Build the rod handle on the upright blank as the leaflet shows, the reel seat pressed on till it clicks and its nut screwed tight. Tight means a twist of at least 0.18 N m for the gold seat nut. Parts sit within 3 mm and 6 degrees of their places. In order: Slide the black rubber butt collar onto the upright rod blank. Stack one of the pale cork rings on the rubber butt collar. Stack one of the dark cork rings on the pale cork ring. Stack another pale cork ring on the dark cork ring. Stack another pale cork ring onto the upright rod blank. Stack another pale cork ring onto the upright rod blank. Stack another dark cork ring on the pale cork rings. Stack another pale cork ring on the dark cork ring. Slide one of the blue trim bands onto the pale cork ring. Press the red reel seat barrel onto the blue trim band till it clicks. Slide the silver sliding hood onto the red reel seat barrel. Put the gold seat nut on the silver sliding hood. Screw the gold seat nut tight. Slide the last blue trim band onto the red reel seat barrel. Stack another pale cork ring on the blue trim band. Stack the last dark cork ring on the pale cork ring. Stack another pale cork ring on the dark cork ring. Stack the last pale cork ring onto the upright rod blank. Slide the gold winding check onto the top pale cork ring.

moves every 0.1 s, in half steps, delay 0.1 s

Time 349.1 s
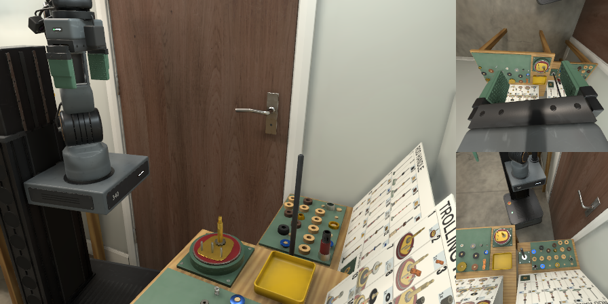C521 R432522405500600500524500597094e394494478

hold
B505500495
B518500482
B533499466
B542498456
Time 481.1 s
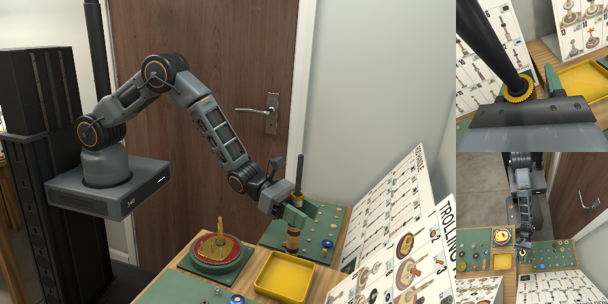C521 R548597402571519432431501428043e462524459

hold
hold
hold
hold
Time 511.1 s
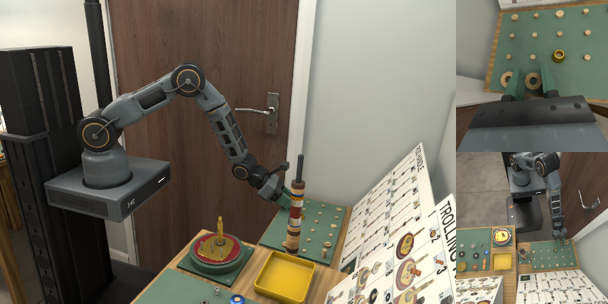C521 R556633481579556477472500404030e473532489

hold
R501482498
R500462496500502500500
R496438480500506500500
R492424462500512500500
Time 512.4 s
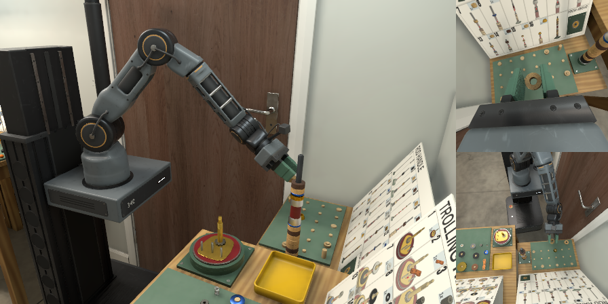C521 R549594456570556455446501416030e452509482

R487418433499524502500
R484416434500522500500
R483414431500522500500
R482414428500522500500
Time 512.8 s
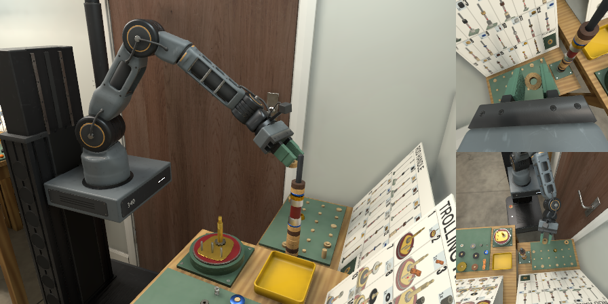C521 R546576441561556445433500426030e444503479

R484418425500522500500
R486426420498522499500
R495446412497518501500
R502470411499512502500
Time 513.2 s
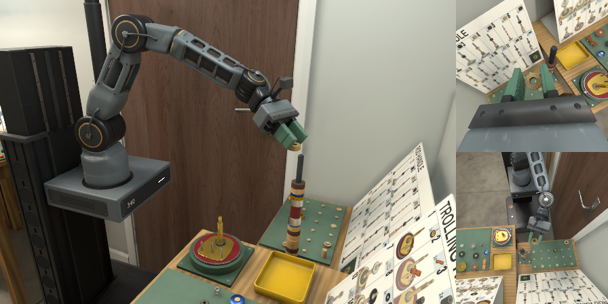C521 R543559425552556435422501438030e440501476

R503490428500506500500
R502500452
R502502479
hold
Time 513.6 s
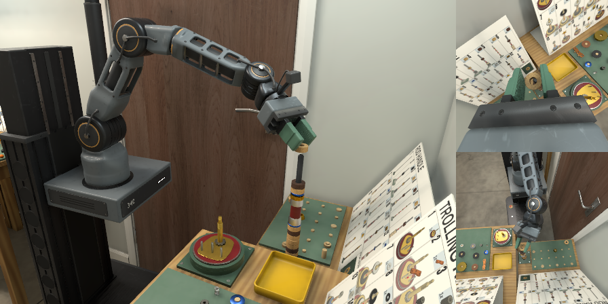C521 R543555410548556433418500442030e442504471

hold
R500500500
R500502500500502500500
R500508500
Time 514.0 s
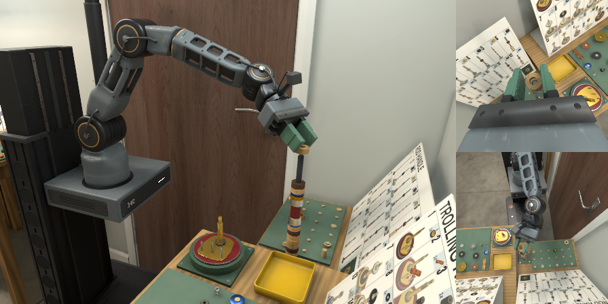C521 R543556409548556432418500442030e443504471

R499516502
R498530499
R500544500
R500558500
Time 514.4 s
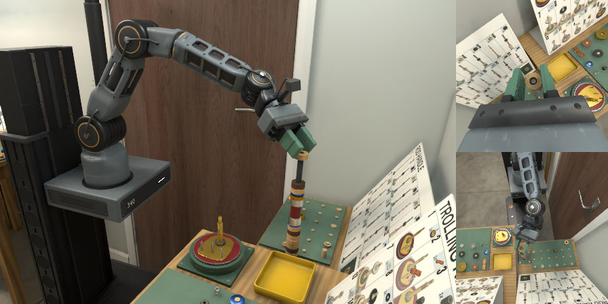C521 R543560409547556432418500443030e444504471

R501564503
R500554500
R500538500500500500515
R500518500500500500510
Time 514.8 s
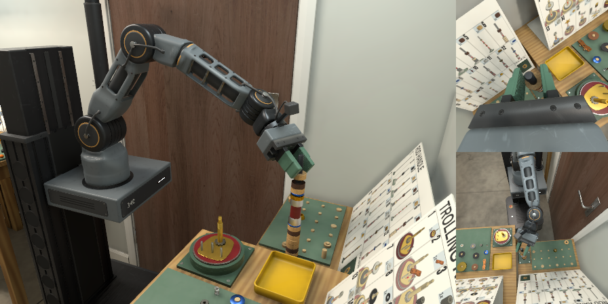C521 R543572409547556432418500443030e447507469

R500506500
hold
hold
hold
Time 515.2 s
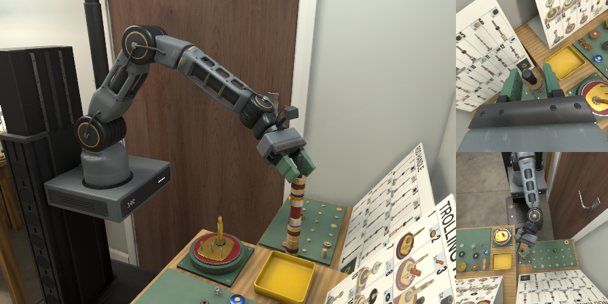C521 R543574409547556432418500443040e448508469

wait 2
R490502515
R479508532500498500504
R476520557500494500500
R481534573500490500500
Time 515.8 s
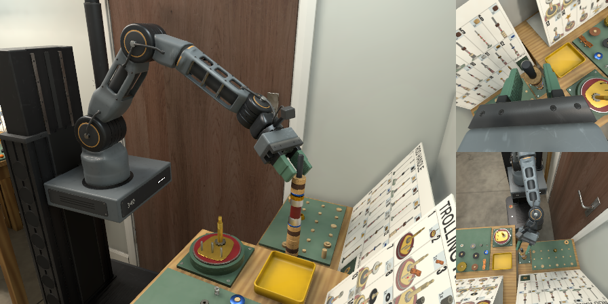C521 R541574413548556432418500442040e447506470

R502548586500484500500
R521558589500478500497
R531562591500474500500
R532560592500472500500
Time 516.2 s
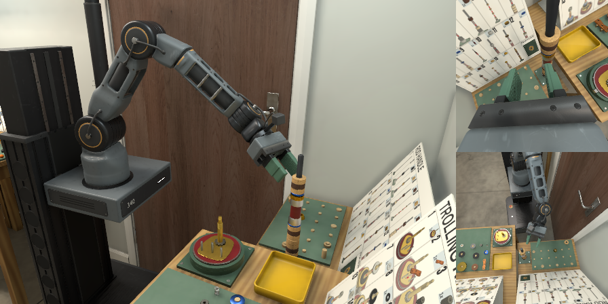C521 R541584430555556438425500433044e447505475

R532562592502472501500
R533564590502474501500
R530564589500474500500
R528562588500472500500
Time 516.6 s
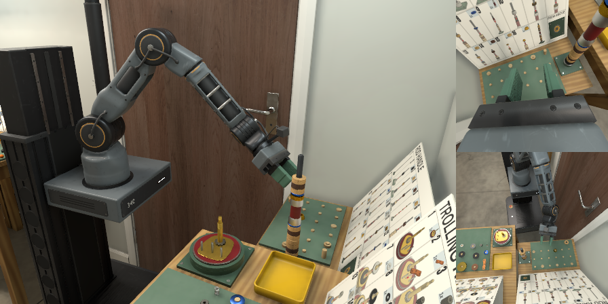C521 R548597449566556450440500420041e454510480

R530562589500474500500
R531562589500476500500
R533562590500480500500
R532558588501484498500
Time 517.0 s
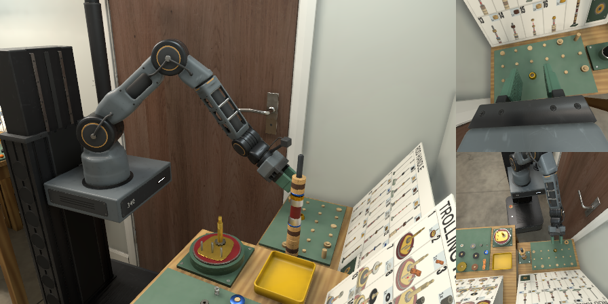C521 R554610468574556463456499410041e462518486

R531558585501486498500
R527552576500490500500
R521540557
R512526539
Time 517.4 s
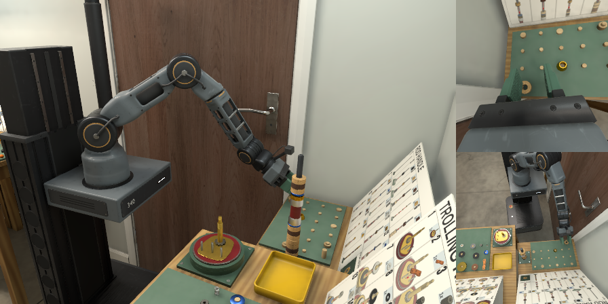C521 R561623486578556471465500406041e470528494

R505512521
hold
hold
hold
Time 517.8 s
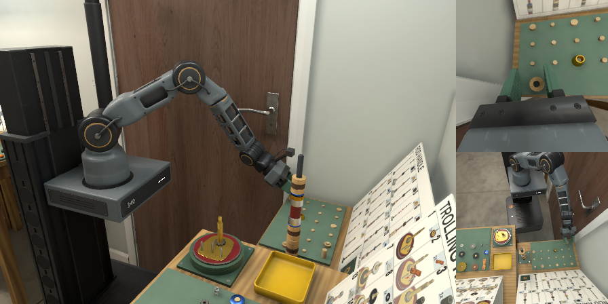C521 R562626492578556471465500406041e472532497

hold
hold
R499500497
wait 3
R498514499
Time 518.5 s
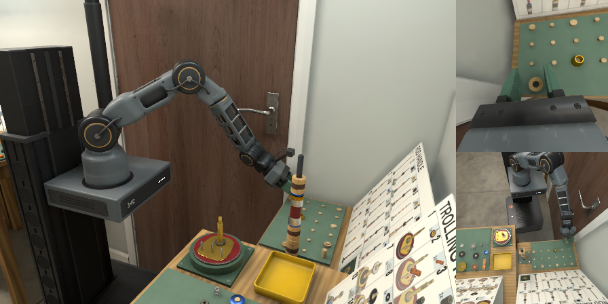C521 R562626491578556471465500406041e472532497

R496526498
R496532498
R496528498
hold
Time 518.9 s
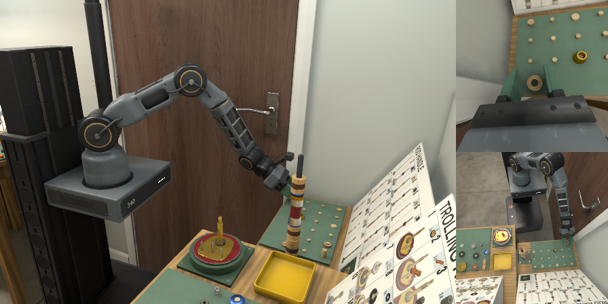C521 R562631491578556471465500406041e473535497

R498506499
hold
R500502500502500501460
hold
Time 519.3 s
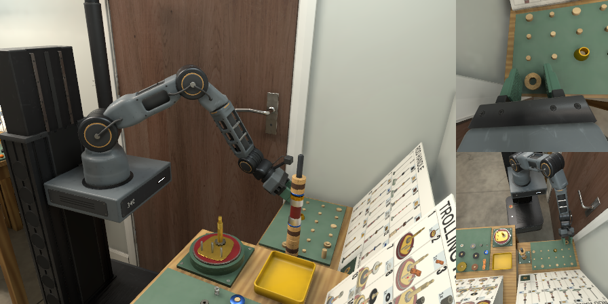C521 R561633491578556471465500406041e474536497

R500500500
hold
hold
hold
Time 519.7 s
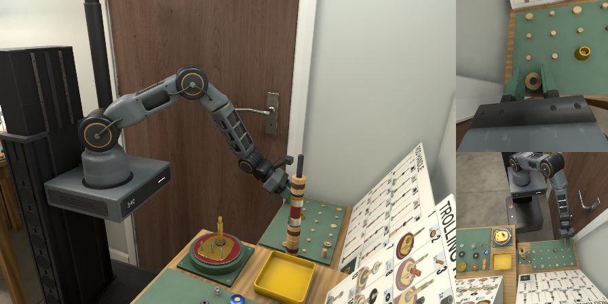C521 R561633491578556471465500406030e474536497

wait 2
R500484500
R497464496
R494440481500506500500
R490426462498510499500
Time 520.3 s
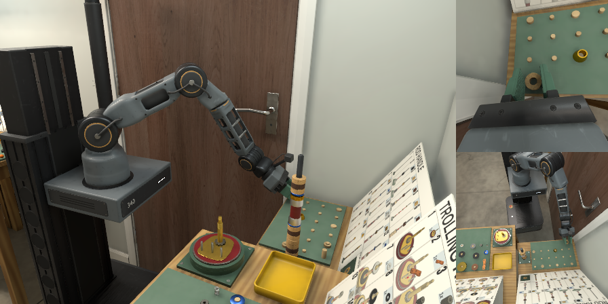C521 R561629491578556471465500406030e472533496

R484422443500514500500
R480424432500516500500
R479424425500518500500
R480424423500520500500
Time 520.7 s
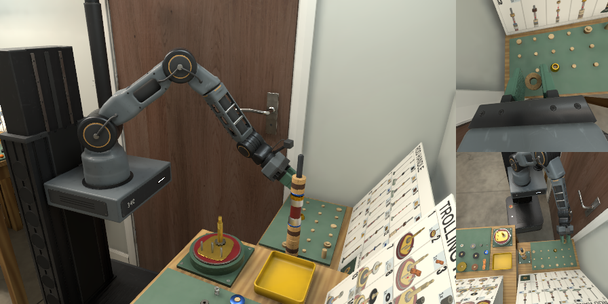C521 R558614480575556464457500410030e465522491

R482422424500520500500
R483420427500518500500
R480420428500518500500
R479422429500518500500
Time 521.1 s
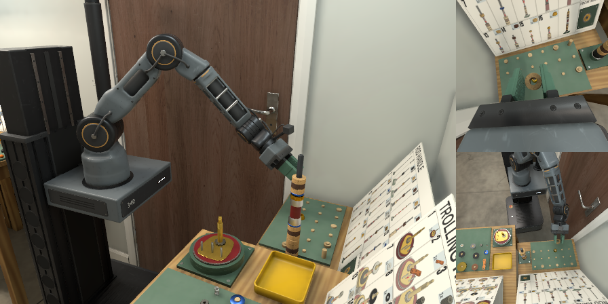C521 R554597464569556455445501417030e456512486

R478424431497518501500
R480424432497520501500
R481422430500520500500
R482422428500518500500
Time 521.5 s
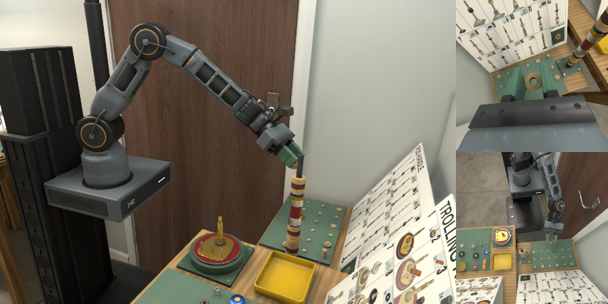C521 R549581449562556445434500425030e448506482

R479422425500518500500
R480426423500518500500
R484430420500518500500
R486438417500516500500
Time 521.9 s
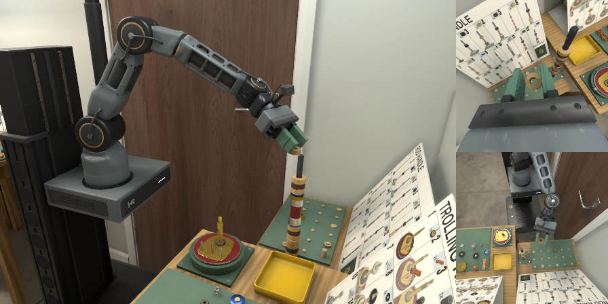C521 R545564433555556438425501434030e442502478

R489456414498512499500
R494476414498510499500
R498496432
R502506456
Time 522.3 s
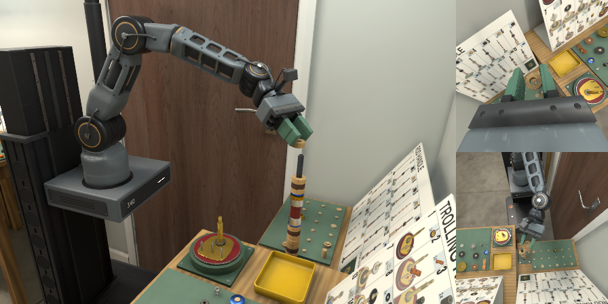C521 R543555415549556433419500442030e441502473

R501504480
R501502494
R500500500
hold
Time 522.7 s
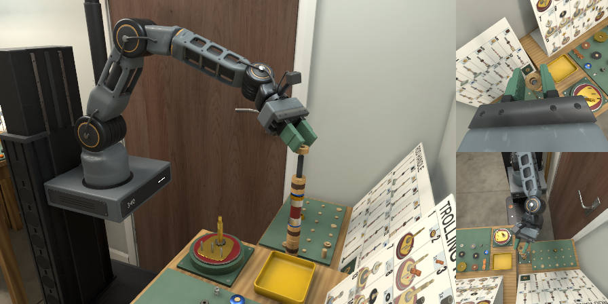C521 R543555409548556432418500442030e443504471

hold
hold
hold
R501500503
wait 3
R498508499
